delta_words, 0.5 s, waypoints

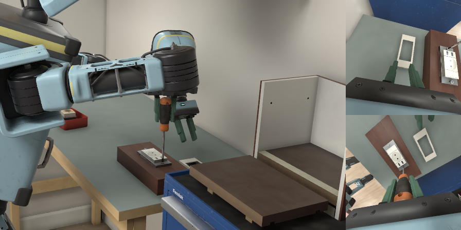R 3 525 1601, 0 100 -1, 99 0 17, 33. L 84 643 1762, 31 77 -56, -87 0 -49, 30. Base. Camera 728, 2 31 95, 100 -5 0

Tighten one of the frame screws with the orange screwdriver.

R right 3 down 5 cw 69 close 33 L right 1
